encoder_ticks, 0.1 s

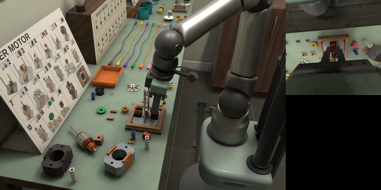R joints -68 -14 -24 120 -12 67 -132, 311 197 62, 14 0 -99, -1 100 0, 21. Torso joints 250. Camera 210 873 597, 17 -80 -58, -98 -20 0
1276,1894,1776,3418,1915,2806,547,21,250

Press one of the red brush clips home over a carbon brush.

1277,1897,1775,3427,1915,2794,547,0,250
